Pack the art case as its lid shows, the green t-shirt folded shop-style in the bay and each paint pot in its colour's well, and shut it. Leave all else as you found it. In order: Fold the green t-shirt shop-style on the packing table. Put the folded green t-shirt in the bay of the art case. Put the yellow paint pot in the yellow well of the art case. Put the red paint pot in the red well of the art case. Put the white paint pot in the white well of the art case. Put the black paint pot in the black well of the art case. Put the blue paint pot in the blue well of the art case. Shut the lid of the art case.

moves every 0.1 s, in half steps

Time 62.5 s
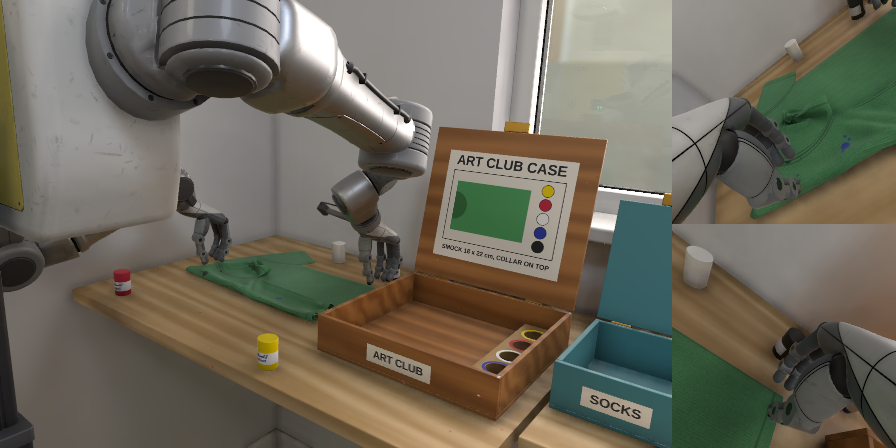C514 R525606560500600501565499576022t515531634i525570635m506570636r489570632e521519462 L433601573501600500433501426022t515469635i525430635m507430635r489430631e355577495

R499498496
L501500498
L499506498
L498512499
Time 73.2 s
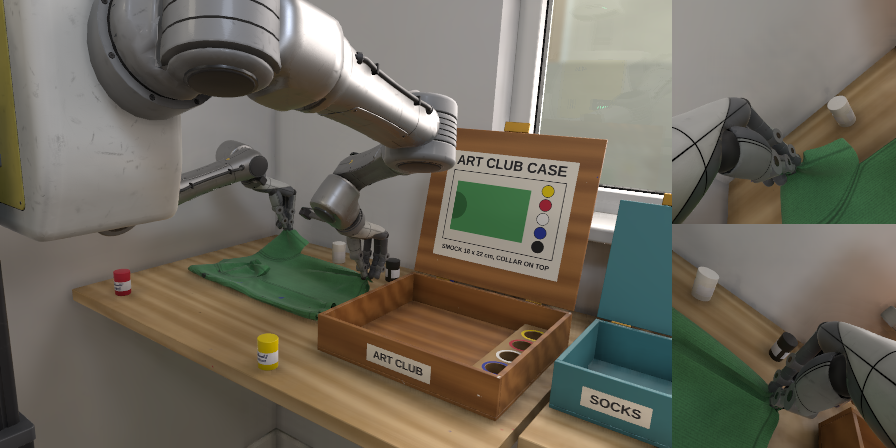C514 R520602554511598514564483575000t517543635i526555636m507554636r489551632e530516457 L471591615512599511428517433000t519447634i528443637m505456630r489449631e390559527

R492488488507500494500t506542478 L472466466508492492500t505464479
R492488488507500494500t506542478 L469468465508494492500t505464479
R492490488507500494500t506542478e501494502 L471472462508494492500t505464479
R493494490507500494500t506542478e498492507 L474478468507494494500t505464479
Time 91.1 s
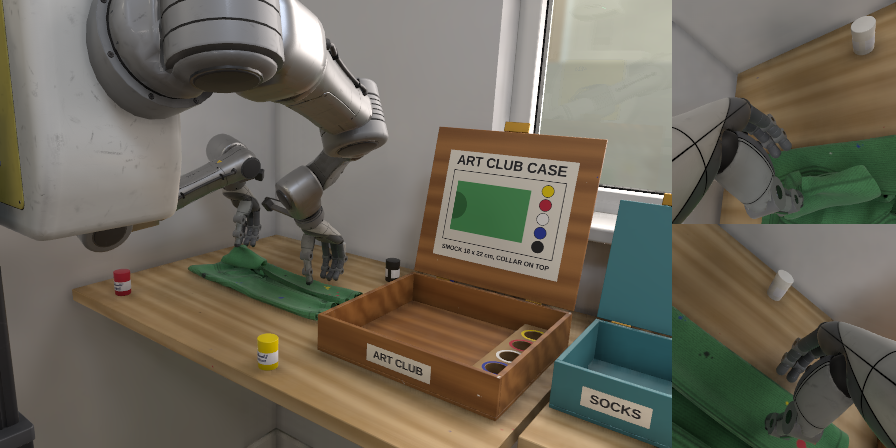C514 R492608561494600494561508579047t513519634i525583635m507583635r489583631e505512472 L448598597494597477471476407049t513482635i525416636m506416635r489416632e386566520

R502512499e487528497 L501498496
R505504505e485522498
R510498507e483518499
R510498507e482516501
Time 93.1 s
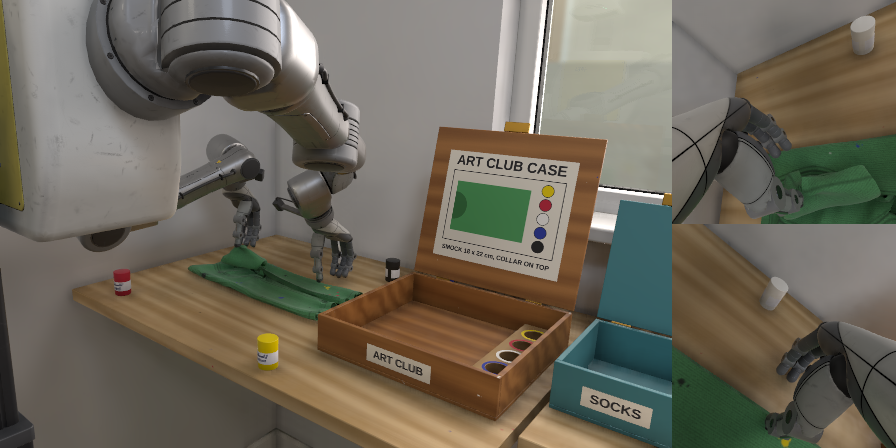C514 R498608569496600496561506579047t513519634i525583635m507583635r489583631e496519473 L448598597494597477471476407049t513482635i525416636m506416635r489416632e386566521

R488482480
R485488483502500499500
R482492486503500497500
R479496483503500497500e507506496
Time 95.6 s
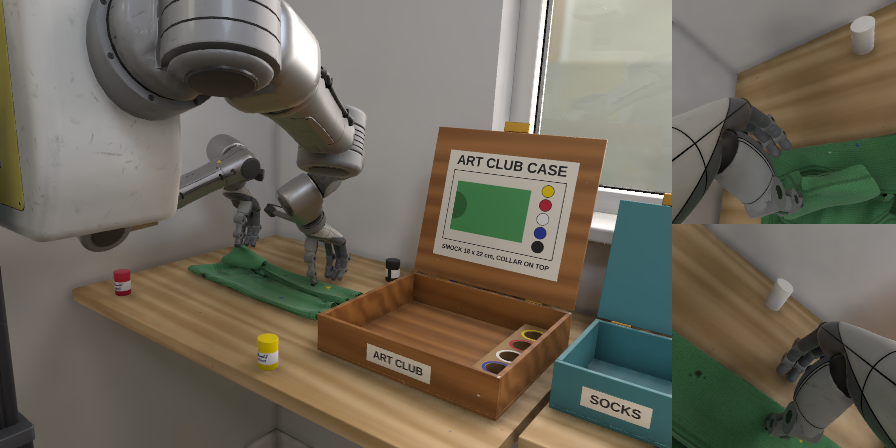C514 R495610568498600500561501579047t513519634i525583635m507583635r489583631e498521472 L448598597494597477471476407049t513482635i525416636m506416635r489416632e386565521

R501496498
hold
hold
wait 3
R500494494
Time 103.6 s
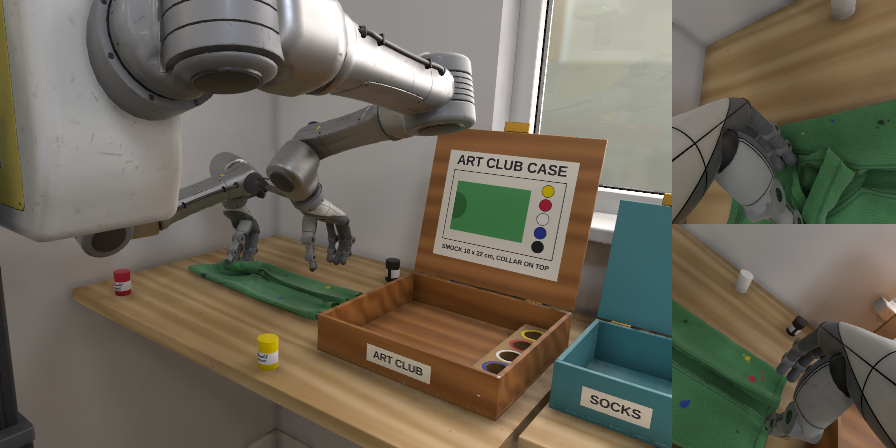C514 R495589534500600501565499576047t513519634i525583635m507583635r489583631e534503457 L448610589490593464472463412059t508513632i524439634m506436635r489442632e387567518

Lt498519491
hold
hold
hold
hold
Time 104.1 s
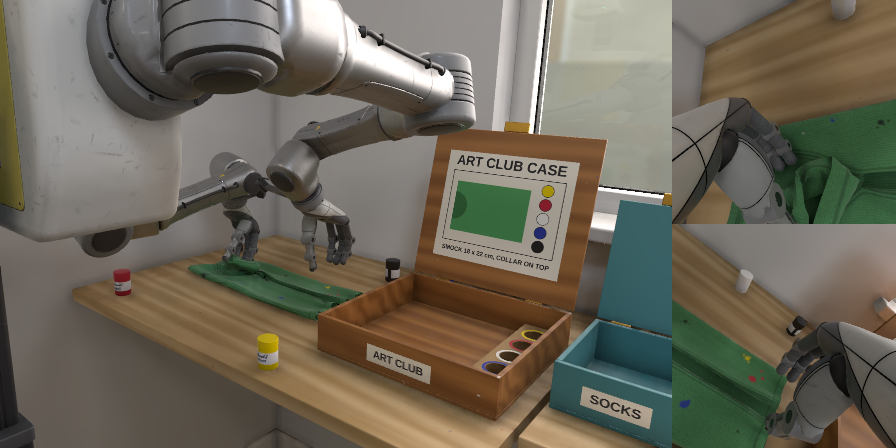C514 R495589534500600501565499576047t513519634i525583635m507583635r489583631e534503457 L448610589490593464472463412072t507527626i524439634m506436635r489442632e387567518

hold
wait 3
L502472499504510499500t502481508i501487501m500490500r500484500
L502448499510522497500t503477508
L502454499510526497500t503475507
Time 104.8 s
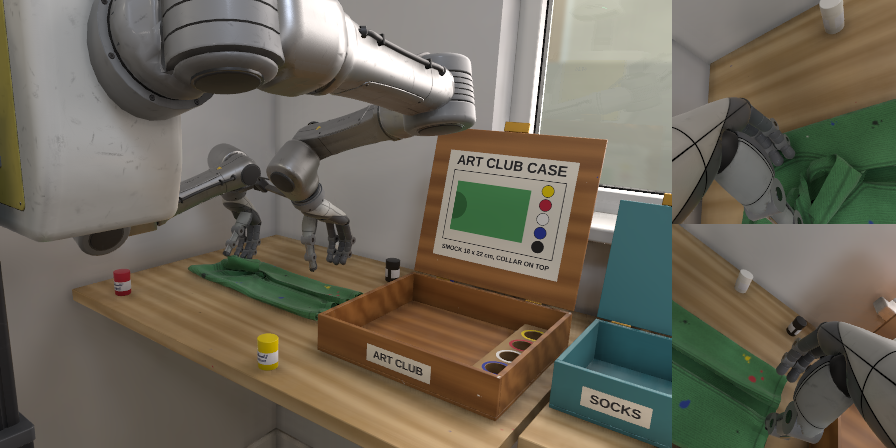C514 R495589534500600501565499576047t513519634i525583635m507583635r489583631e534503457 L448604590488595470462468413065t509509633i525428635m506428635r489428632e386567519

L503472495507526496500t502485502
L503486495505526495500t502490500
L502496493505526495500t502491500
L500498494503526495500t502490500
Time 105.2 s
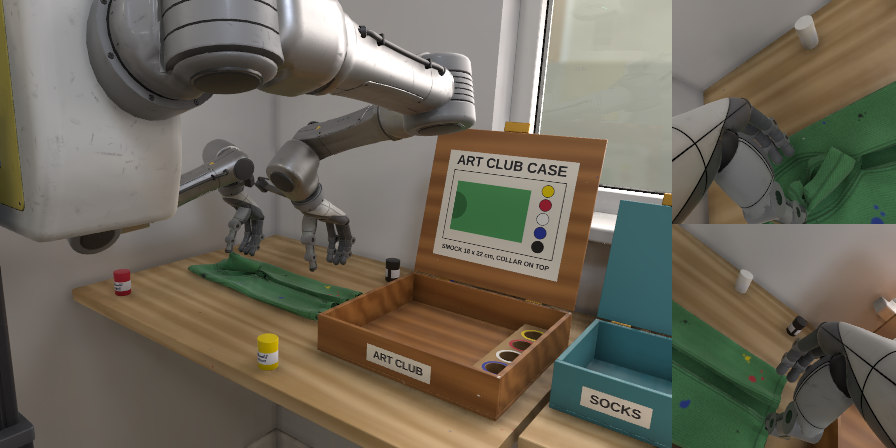C514 R495589534500600501565499576047t513519634i525583635m507583635r489583631e534503457 L449602589486596476444472422051t511494634i525426635m506426635r489426632e381566519

L500498492503526495500t502489500
L501498489503526495500t502489500
L503498487503526495500t502489500
L501498489505526495500t502489500
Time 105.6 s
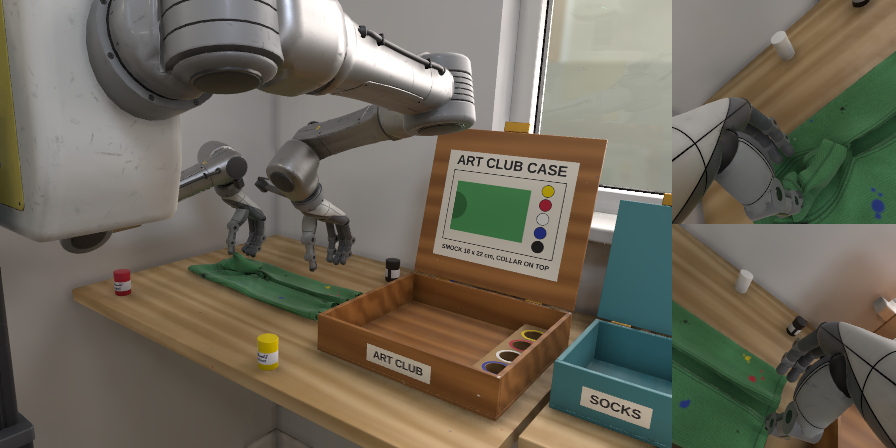C514 R495589534500600501565499576047t513519634i525583635m507583635r489583631e534503457 L449601587485597482429476434038t513481634i525426635m506426635r489426632e377566520

L501498489505526495500t501494500
L501498489503526495500t501495500
L503498487503526495500t500494499i499503499m500501500r500501500
L501498487503526495500t502481495i499511497m500505498r500505500
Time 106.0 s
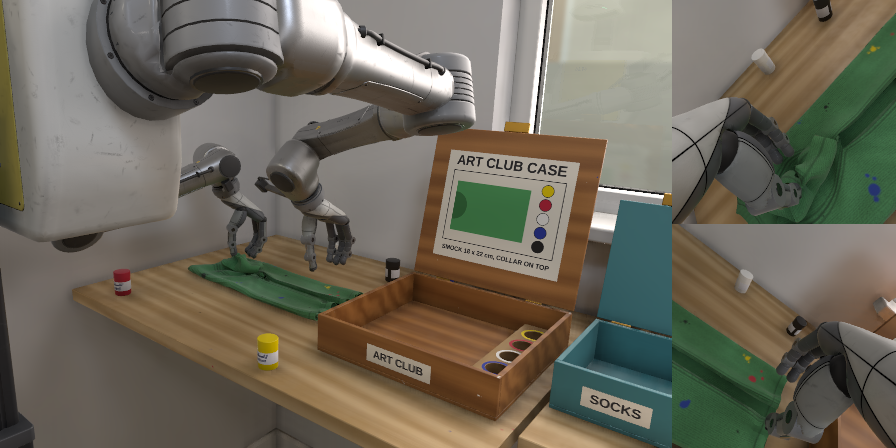C514 R495589534500600501565499576047t513519634i525583635m507583635r489583631e535503457 L450602585485598488416481449029t515473634i525428635m506427635r489426632e373566520

L501498487503526497500t500498500i500499500m500500501r500500499
L501498487503526497500t500495499i500502500m500501500r500501500
L501498487503526495500t498508503i500493502m500497501r500497500
L501496489503526495500
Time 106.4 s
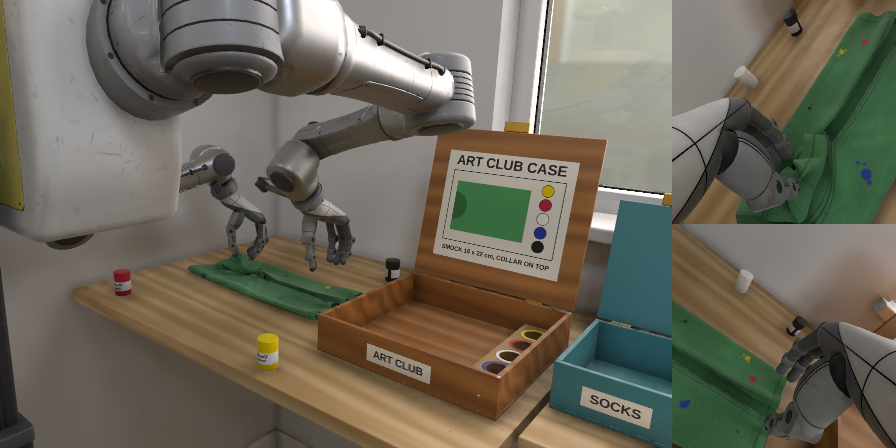C514 R495589534500600501565499576047t513519634i525583635m507583635r489583631e535503457 L449602582486599493407484466025t515469634i525429635m506428635r489427632e370565521

L501496489503526495500t499505501
L503498489503528495500
L501498489501528498500
L500496492499526498500
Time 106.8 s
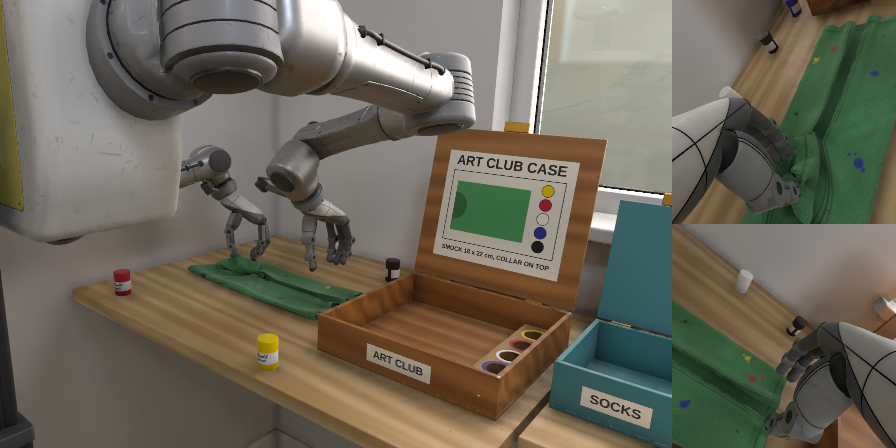C514 R495589534500600501565499576047t513519634i525583635m507583635r489583631e535503457 L450602580487599498402487486030t515472634i525426636m506426635r489426632e367563522

L500498492499526498500
L500498492499526498500
L500498492499526498500
L500498492499528498500
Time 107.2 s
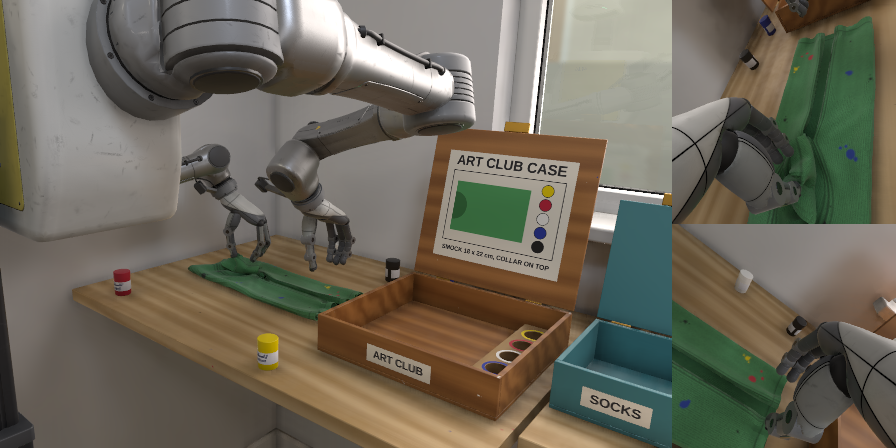C514 R495589534500600501565499576047t513519634i525583635m507583635r489583631e535503457 L449602579488599500401488506030t515473634i525426636m506426635r489426632e366560525

L498498492499528498500
L498498494499526498500
L500498494499526498500
L502498491498528499500
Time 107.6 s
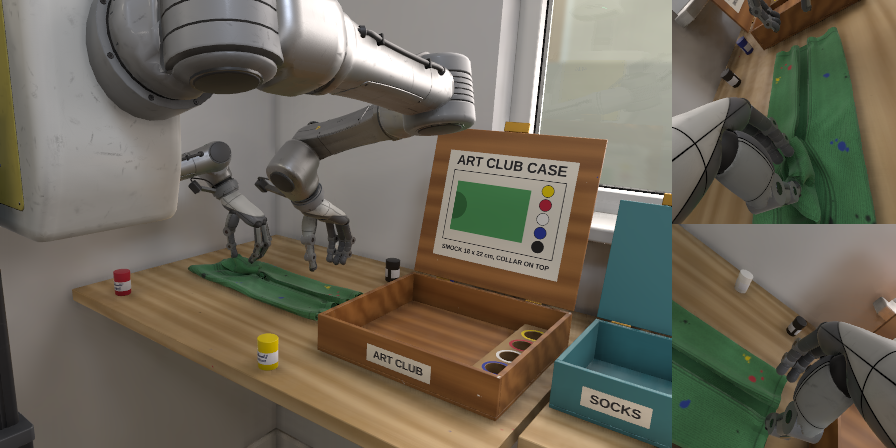C514 R495589534500600501565499576047t513519634i525583635m507583635r489583631e535503457 L449602578490599502404490527030t515473634i525426636m506426635r489426632e366557528

L501500489498528499500
L502500491499526498500
L502502491500526500500
L504500491500526500500
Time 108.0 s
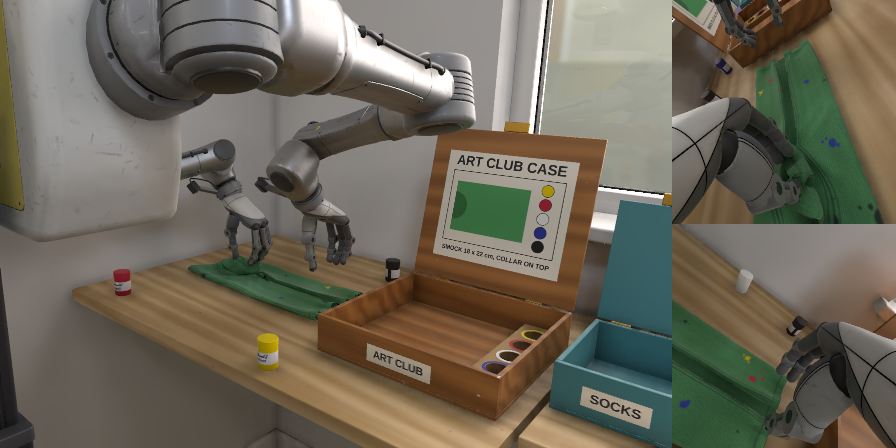C514 R495589534500600501565499576047t513519634i525583635m507583635r489583631e535503457 L449603576491600503412491546030t515473634i525426636m506426635r489426632e368555531

L506500492499526498500
L509502489499526498500
L514506484499524496500
L531512471497520497500
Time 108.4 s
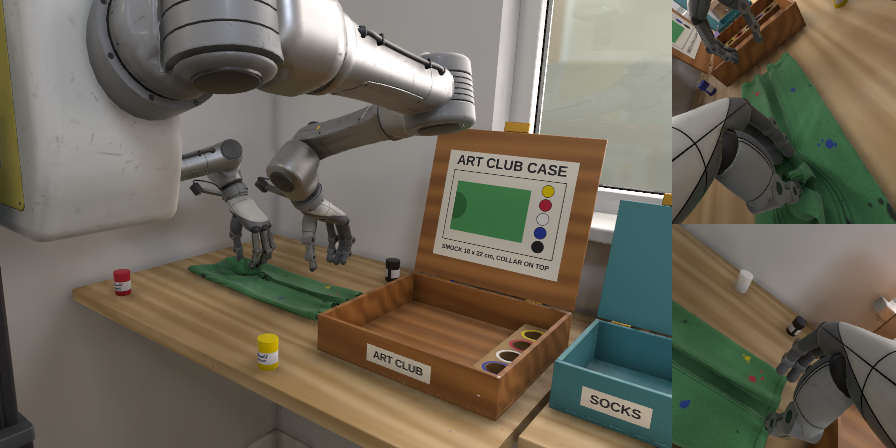C514 R495589534500600501565499576047t513519634i525583635m507583635r489583631e535503457 L451604574494600504421493562030t515473634i525426636m506426635r489426632e371553533

L541518460497516497500
L529512471497510497500
L511502489499504498500
hold
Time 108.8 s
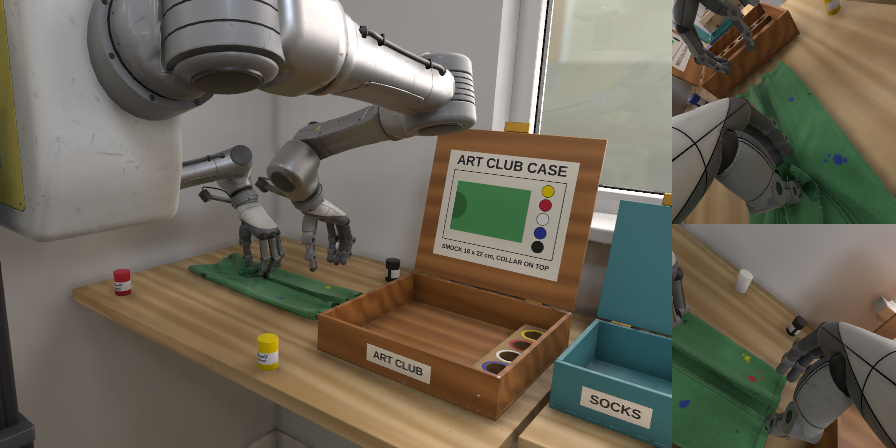C514 R495589534500600501565499576047t513519634i525583635m507583635r489583631e535503457 L456607569496600503425495567030t515473634i525426636m506426635r489426632e376555532

hold
hold
hold
hold
L491496505
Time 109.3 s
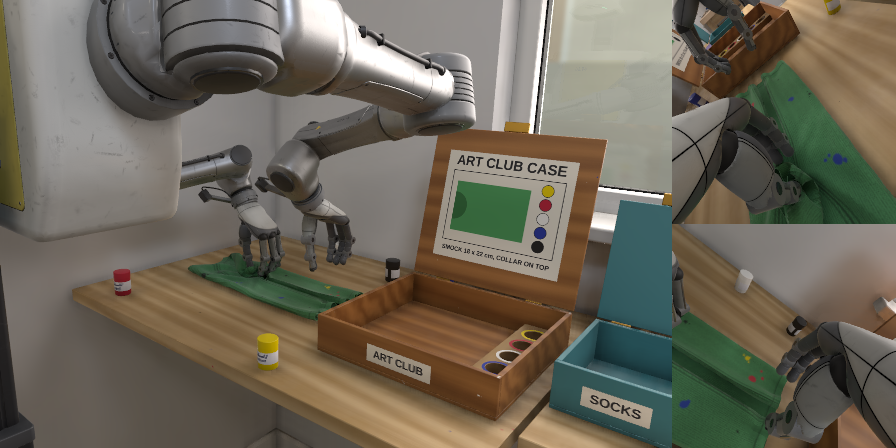C514 R495589534500600501565499576047t513519634i525583635m507583635r489583631e535503457 L456607569496600503425495566030t515473634i525426636m506426635r489426632e376555532

L482494511
L479490514
L481484514
L485478513
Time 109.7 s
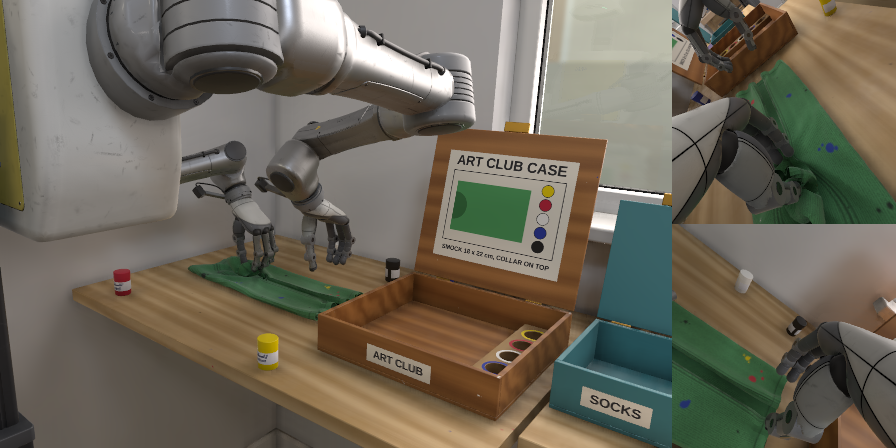C514 R495589534500600501565499576047t513519634i525583635m507583635r489583631e535503457 L452604573496600503425495566030t515473634i525426636m506426635r489426632e373553533

L486474510
L486476510500496500500
L488480508500492500500
L490482507500490500500
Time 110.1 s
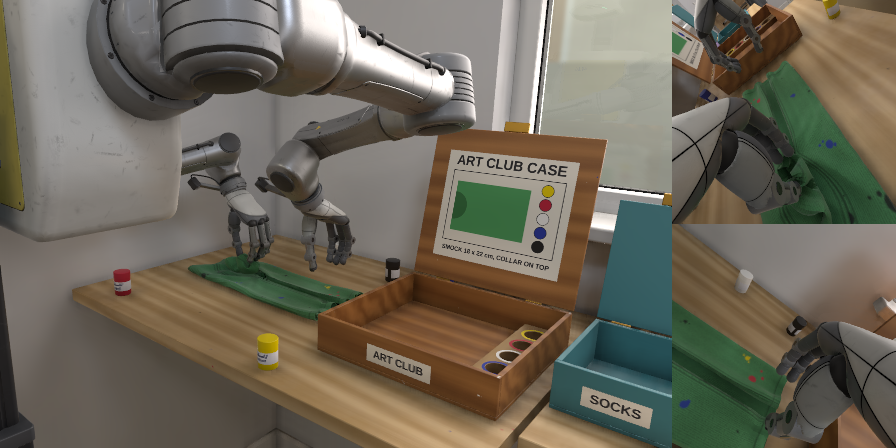C514 R495589534500600501565499576047t513519634i525583635m507583635r489583631e535503457 L449600575496600503423495563030t515473634i525426636m506426635r489426632e371551535

L490482509500488500500
L492484508500488500500
L494486508500488500500
L494486508500488500500
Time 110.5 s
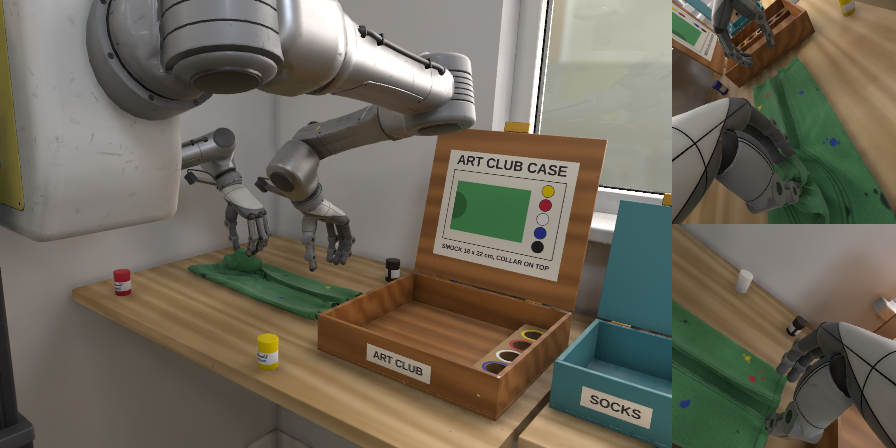C514 R495589534500600501565499576047t513519634i525583635m507583635r489583631e535503457 L448597578496600502417495556030t515473634i525426636m506426635r489426632e369551535

L496486507500488500500
L497490503
hold
hold
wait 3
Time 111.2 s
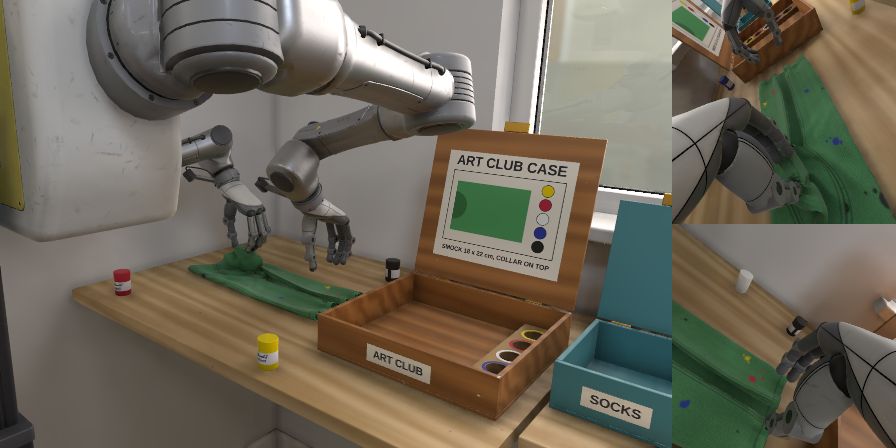C514 R495589534500600501565499576047t513519634i525583635m507583635r489583631e535503457 L447596579496600502415496553030t515473634i525426636m506426635r489426632e368550535

hold
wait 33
L499498498501486502500t500497500i500503500m500502500r500503500
L498498499501472504500t501495500i500506500m500505500r500506500
L497496497501468504500e493518483
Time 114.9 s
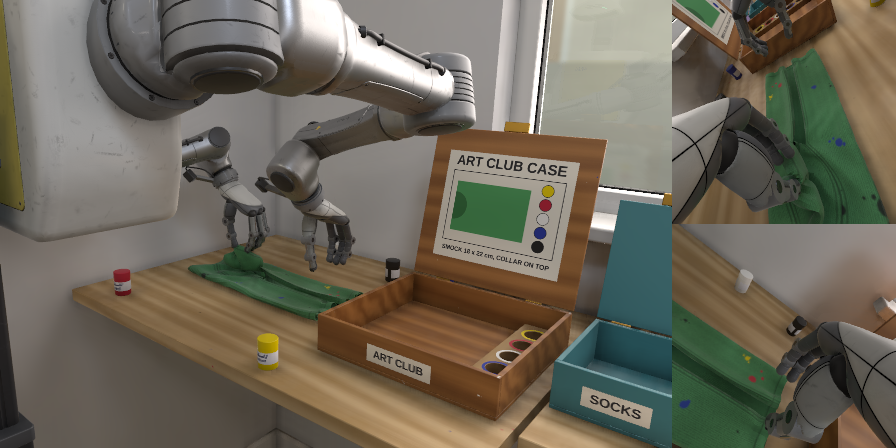C514 R495589534500600501565499576047t513519634i525583635m507583635r489583631e535503457 L447596579494600501409494541023t515469634i525430636m506430635r489430632e366552533

L497496497501468504500t501496500i500505500m500505500r500504500
L497498497501468504500t500501500i500501500m501500500r500503500
L498498499501468504500t501487496i499509497m500504498r500506500
L496500499501470502500t503473490i498516494m500508497
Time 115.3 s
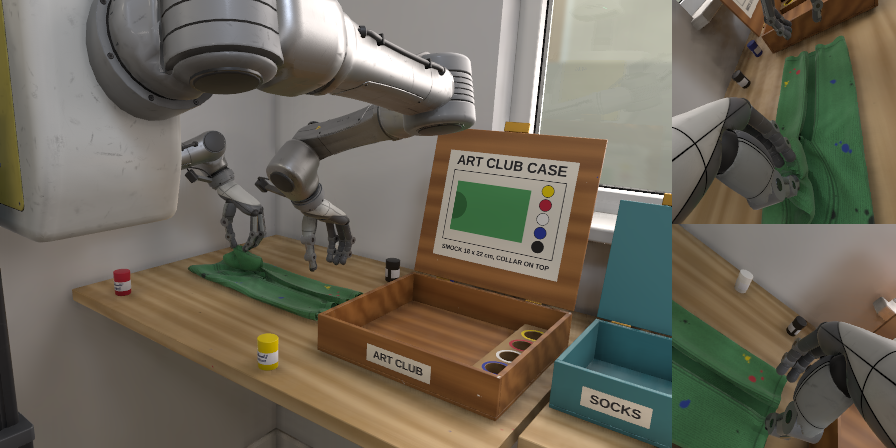C514 R495589534500600501565499576047t513519634i525583635m507583635r489583631e535503457 L447596579491600500402491518010t517462632i524437634m507433634r489435632e364555530

L496500499501470502500t503470488i498517493m499509496
L495500497501468504500t501482492i499510496m500506498r500502500
L497500497503468503500t500487495i499509497m500501500r500502500
L497500497503468503500t500493498i499506499m500499502r500502500
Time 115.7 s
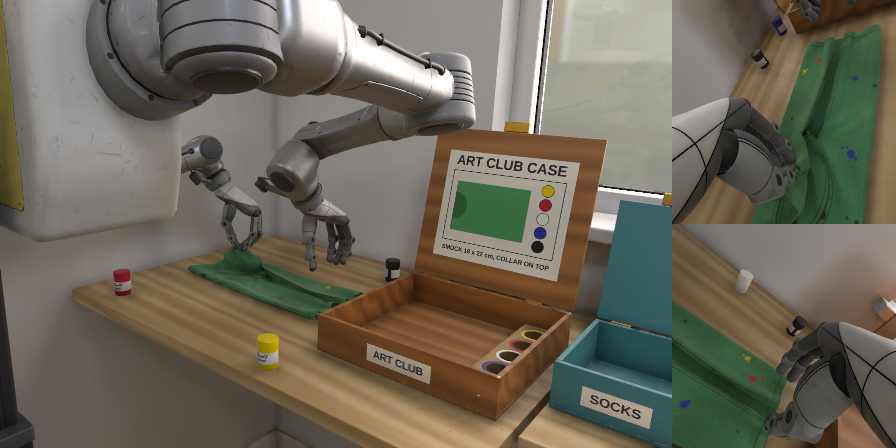C514 R495589534500600501565499576047t513519634i525583635m507583635r489583631e535503457 L446597580489599498401489494000t518455631i524439634m506440632r489439632e362559526

L496498499501468504500t499497499i500505499m500498502r500503500
L496498499499470504500t499500501i500504500r500503500
L498502499499468504500t499501501i500502500m500499501
L498502499499468504500t499502501i500501500
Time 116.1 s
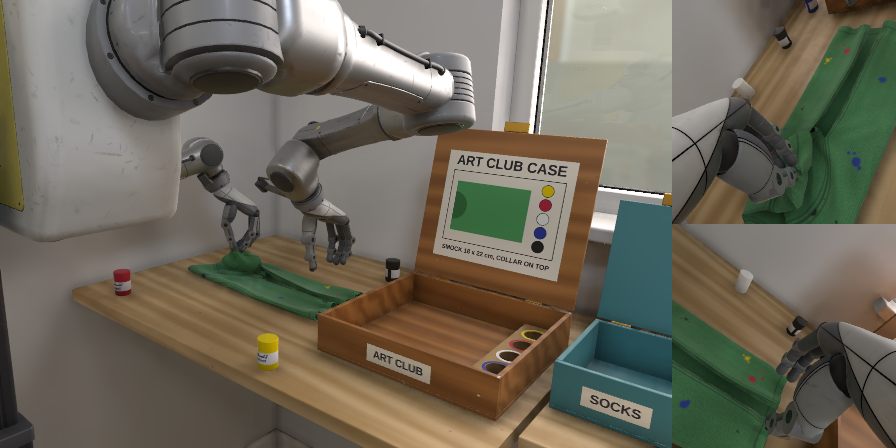C514 R495589534500600501565499576047t513519634i525583635m507583635r489583631e535503457 L446597581487599494406486470001t517457633i524441634m506438634r489442632e363562523

L498502499499470504500t499502501r500502500
L498502499497470505500t499502501m500500501
L496504499497468505500t499502501i500499501
L496504501499468504500e523516485
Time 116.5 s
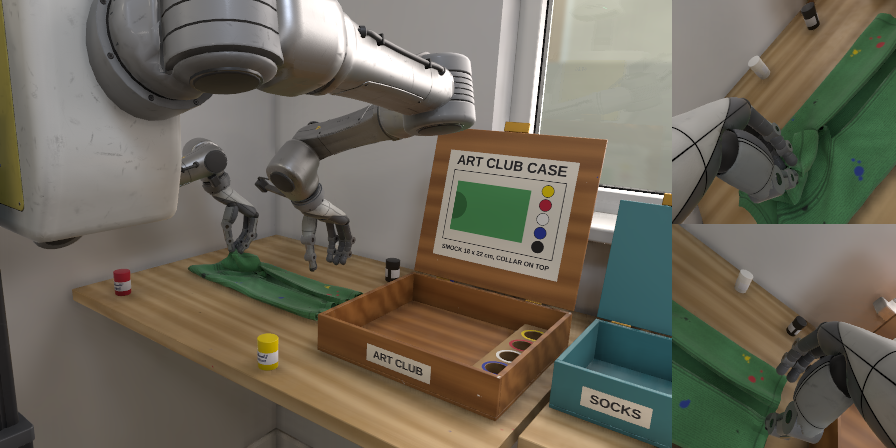C514 R495589534500600501565499576047t513519634i525583635m507583635r489583631e535503457 L445598581486598488416482449004t517460634i525440635m506438635r489443632e365564520

L496504499499470504500
L496506499497470505500i500501500r500501500
L496506499497468505500
L496506499497468505500
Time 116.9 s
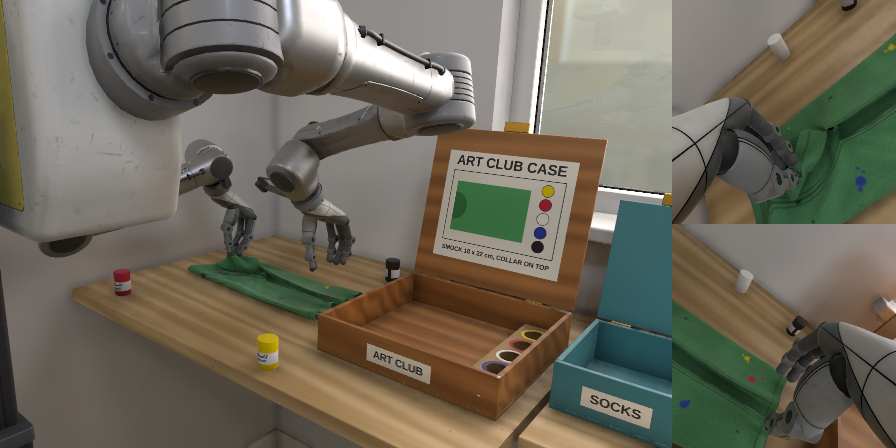C514 R495589534500600501565499576047t513519634i525583635m507583635r489583631e535503457 L444600582487598483431478431005t517460634i525440635m506438635r489444632e369567517

L496506499497470505500m500501500
L494506500497470505500
L496506499499470504500
L498502499501482504500
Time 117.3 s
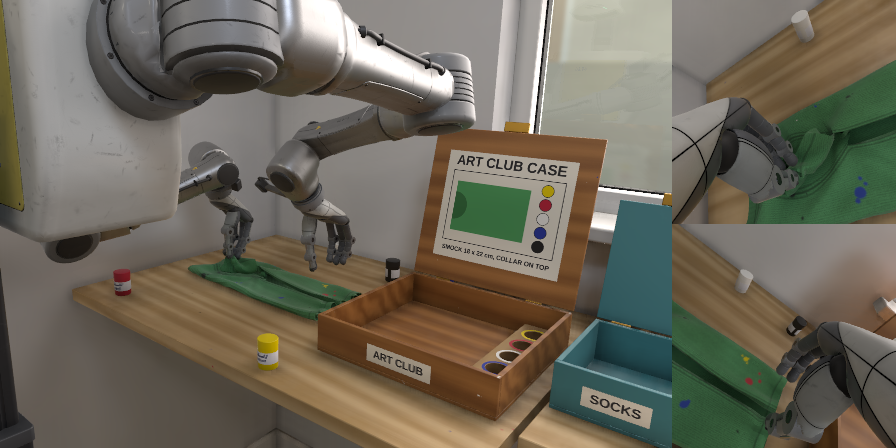C514 R495589534500600501565499576047t513519634i525583635m507583635r489583631e534503457 L443602583488597478448475418004t517460634i525441635m506439635r489444632e373570515

L499498498501494502500
hold
hold
hold
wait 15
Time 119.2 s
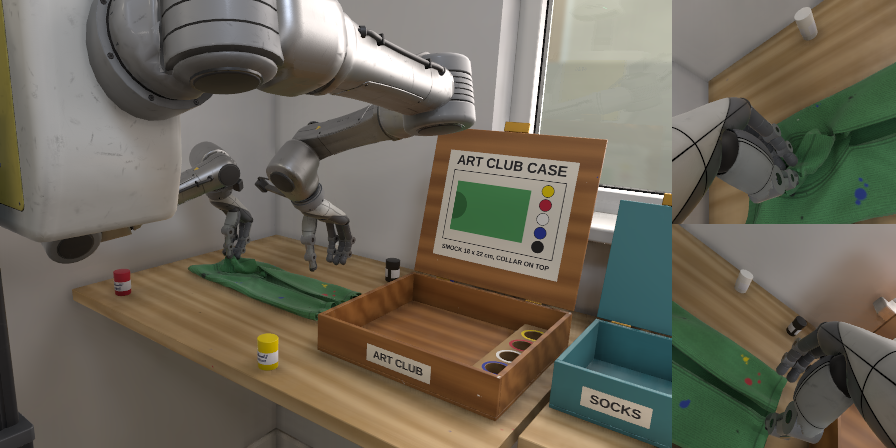C514 R495589534500600501565499576047t513519634i525583635m507583635r489583631e534503457 L443602583488597478449475418004t517460634i525441635m506439635r489444632e373570515

L505502503
L508506508
L509508510
L508508508
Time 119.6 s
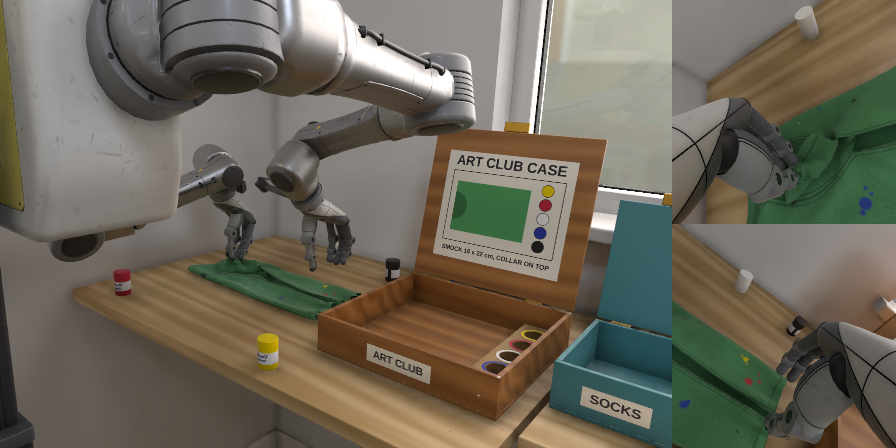C514 R495589534500600501565499576047t513519634i525583635m507583635r489583631e534503457 L445604585488597478449474418004t517460634i525441635m506439635r489444632e375569515

L508510506
L507510504
L507510504
L507510504
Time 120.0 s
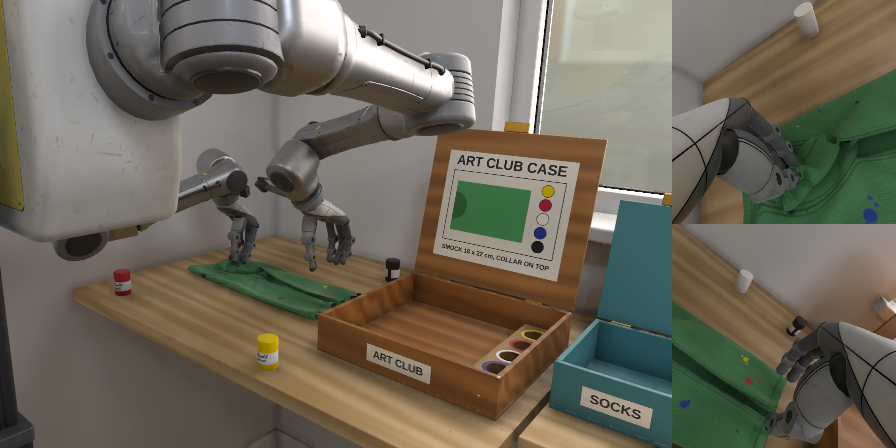C514 R495589534500600501565499576047t513519634i525583635m507583635r489583631e534503457 L447606587488597478449474418004t517460634i525441635m506439635r489444632e377569516

L507510502
L505510503
L505512503
L502514501
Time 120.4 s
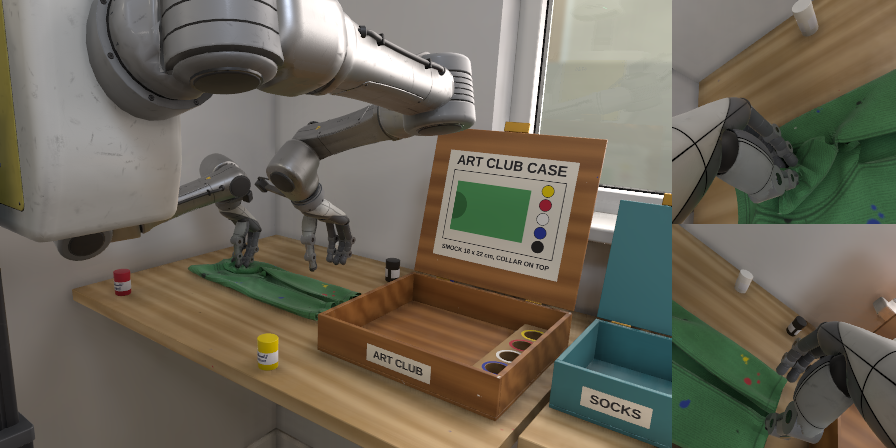C514 R495589534500600501565499576047t513519634i525583635m507583635r489583631e534503457 L448610588488597478449474418004t517460634i525441635m506439635r489444632e378569516

L502514499
L502514499r500501500
hold
hold
Lt500499500
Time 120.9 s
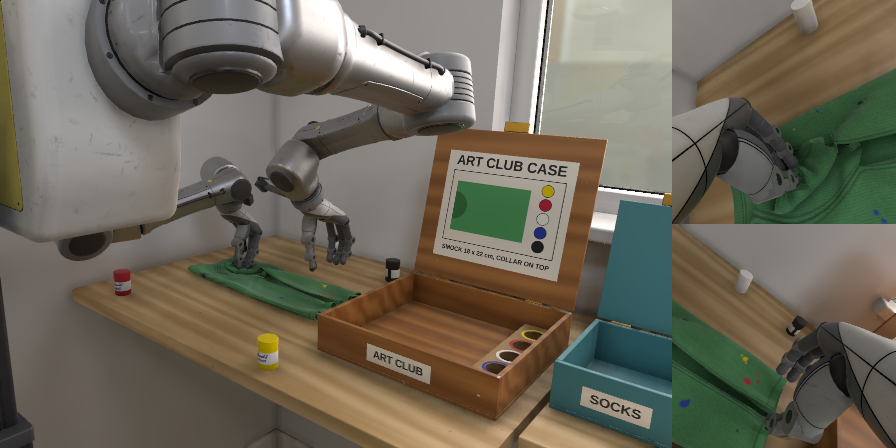C514 R495589533500600501565499576047t513519634i525583635m507583635r489583631e534503457 L448611588488597478449475418003t517462634i524444634m506441634r489445632e379569516

hold
Lt499508500
L499506496t497521500
Lt495533500
Lt496527501
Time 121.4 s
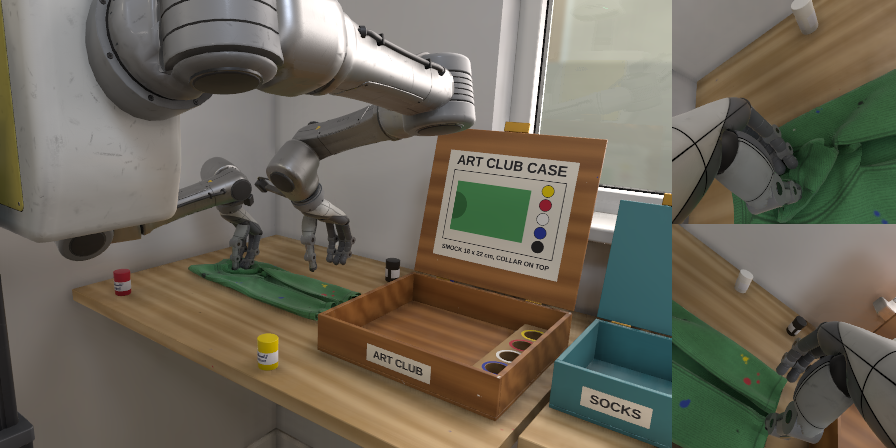C514 R495589533500600501565499576047t513519634i525583635m507583635r489583631e534503457 L448611588488597478449475418021t513480635i524445634m506441634r489445632e379569516

hold
Lt498511500
Lt498513499
Lt498514498
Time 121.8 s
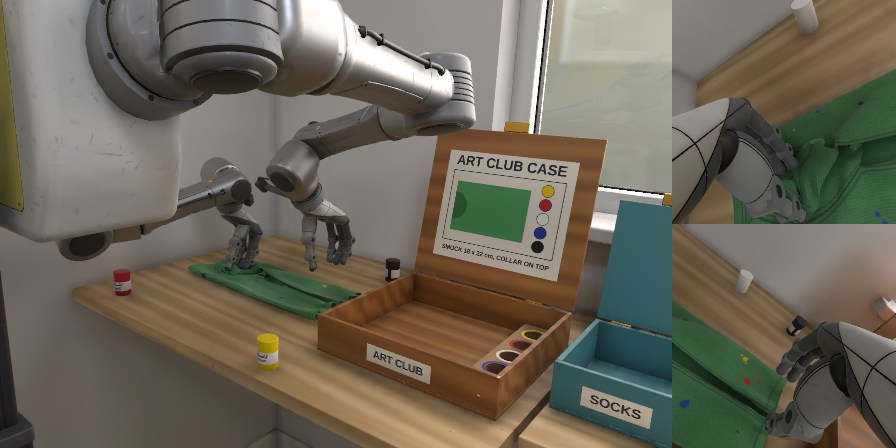C514 R495589533500600501565499576047t513519634i525583635m507583635r489583631e534503457 L448611588488597478449475418035t511496636i524446633m506442634r489446632e379569516

Lt498514497
hold
hold
hold
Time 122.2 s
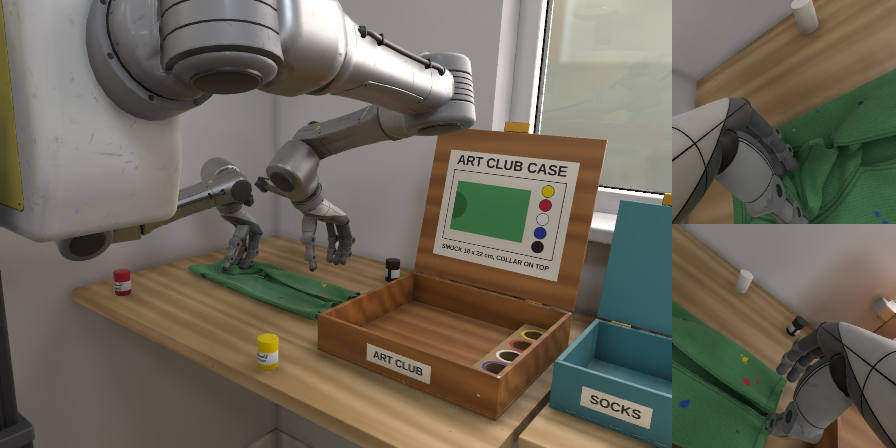C514 R495589534500600501565499576047t513519634i525583635m507583635r489583631e534503457 L448611588488597478449475418041t510502635i524448633m506442634r489446632e379569516

hold
L499506496t499508498
L501506498
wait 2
Lt498512497
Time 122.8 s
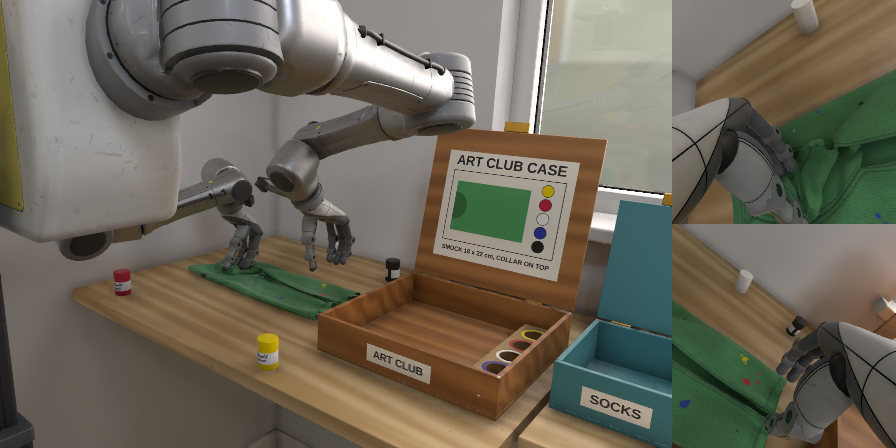C514 R495589533500600501565499576047t513519634i525583635m507583635r489583631e534503457 L448612589488597478449475418041t510503635i523448632m506443633r489446632e379569516

Lt497521492
Lt497527489
Lt497525489
hold
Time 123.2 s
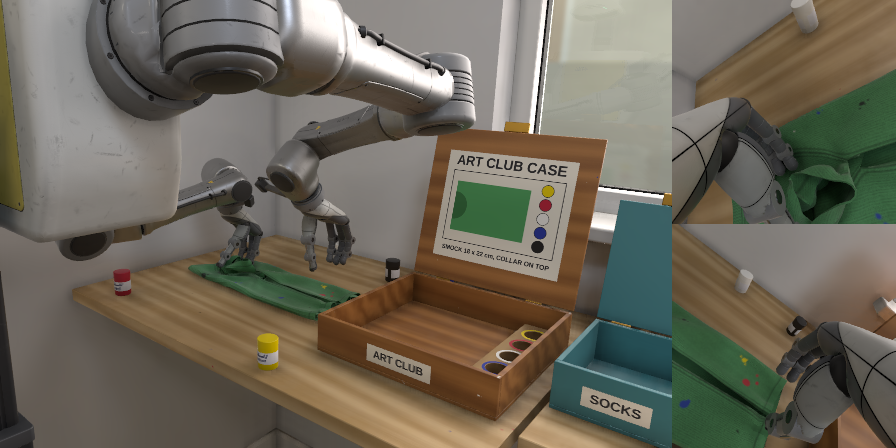C514 R495589533500600501565499576047t513519634i525583635m507583635r489583631e534503457 L448612589488597478449475418066t507528625i524446633m506443633r489446631e379569516

hold
Lt500503498
hold
hold
hold
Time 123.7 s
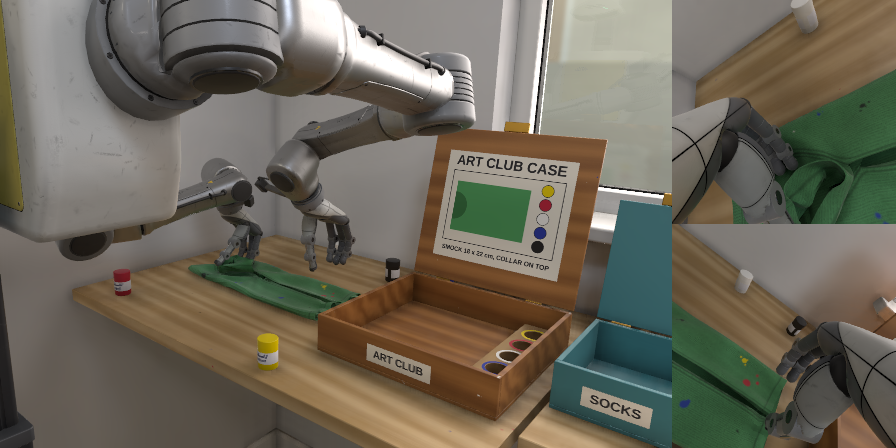C514 R495589533500600501565499576047t513519634i525583635m507583635r489583631e534503457 L448612589488597478449475418070t506531623i524446633m506443633r489446631e379569516

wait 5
Li501495502m500497502r500497500
Li500493501m500491501r500492500
Li499492501m500492500
Lm500491501r500493499
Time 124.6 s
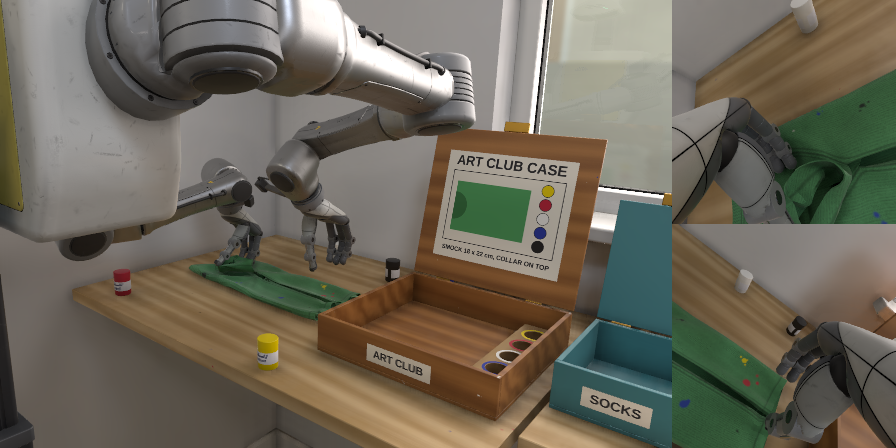C514 R495589533500600501565499576047t513519634i525583635m507583635r489583631e534503457 L448612589488597478449475418073t506531623i523444632m506439632r489440631e379569516

Li500491501m500489502r500492499
Li501490502m500488503r500491500
Li501489502m500488503r500489501
Li501488503m500487504r500488502
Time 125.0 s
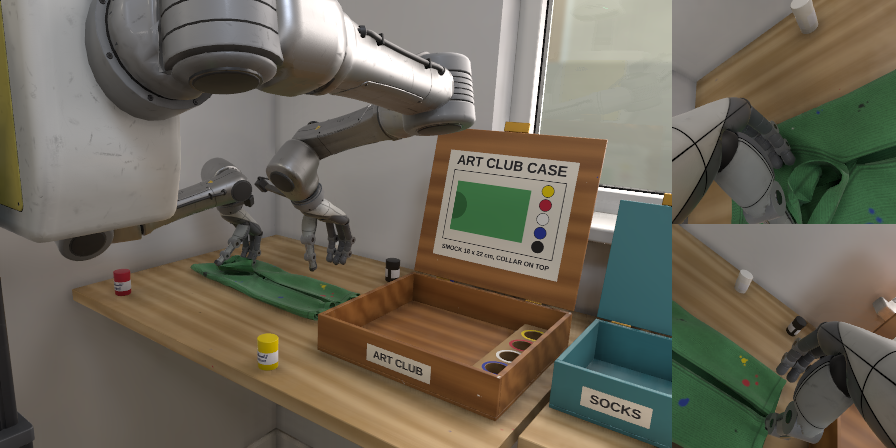C514 R495589533500600501565499576047t513519634i525583635m507583635r489583631e534503457 L448611588488597478449475418078t506530623i523438632m506433632r489430630e379569516

Li501487502m500487503r500488501
Lt500502499i501487503m500487503r500488501
Li501486503m501487503r500488501
Li501486503m501486503r500490501
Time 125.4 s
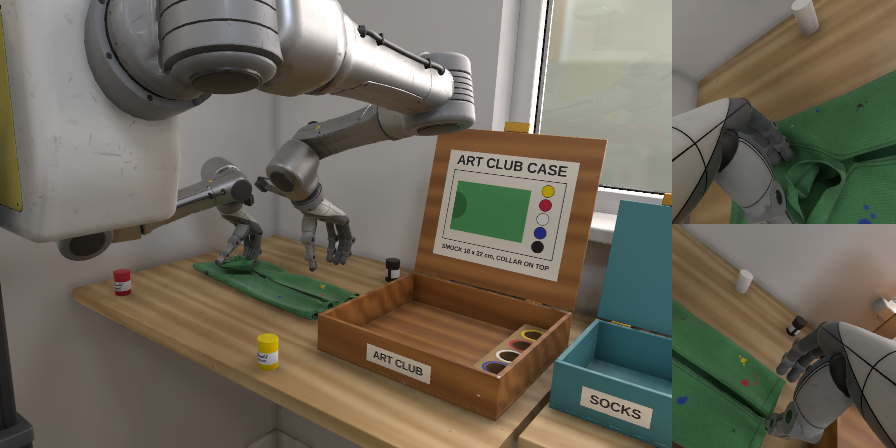C514 R495589533500600501565499576047t513519634i525583635m507583635r489583631e534503457 L448611589488597479449476417082t507528625i523432633m506427633r489420631e379569516

Li501486502m500486503
Li501486502
Li501486502
L499512496i501485502
hold
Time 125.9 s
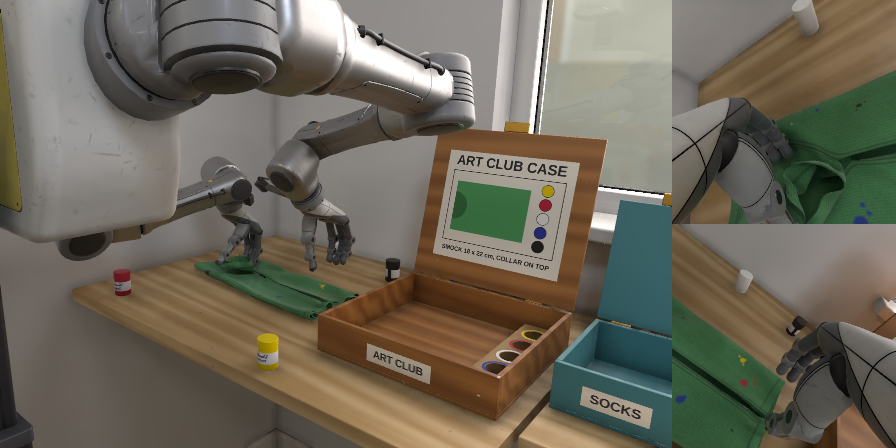C514 R495589533500600501565499576047t513519634i525583635m507583635r489583631e534503457 L448611589488597479449476417086t507528625i524428633m506423633r489417631e379569516

hold
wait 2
L493510491
L490508486
L487508485
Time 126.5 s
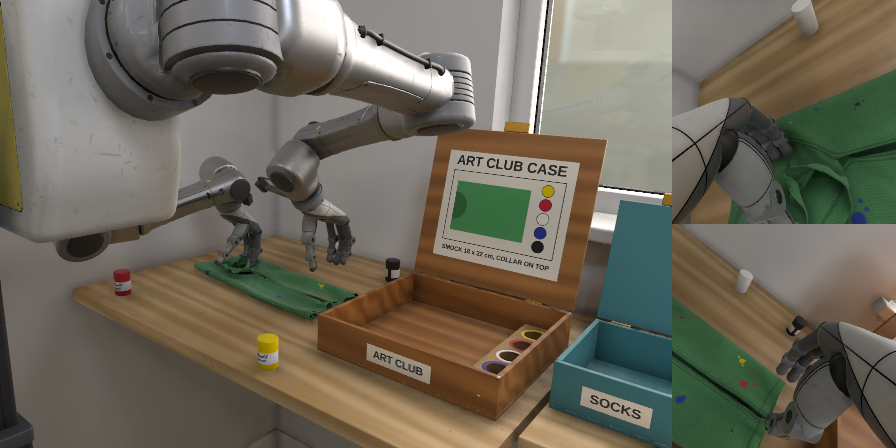C514 R495589533500600501565499576047t513519634i525583635m507583635r489583631e534503457 L448610588488597479449476417088t507527626i524424634m506420633r489415631e378569515

L487508483
L489500484
L493492490
L496492493
